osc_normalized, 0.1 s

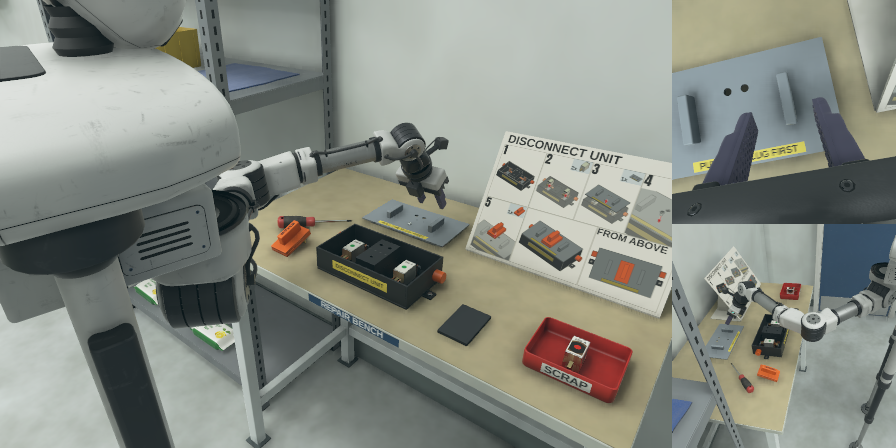R 899 256 103, 53 14 -84, 27 -96 2, 48. Base. Camera 100 -541 649, 47 74 -48, 83 -55 -3

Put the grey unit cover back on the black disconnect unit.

[0.037, 0.014, -0.094, 0.000, 0.000, 0.000, 0.12, 0.000, 0.000, 0.000]
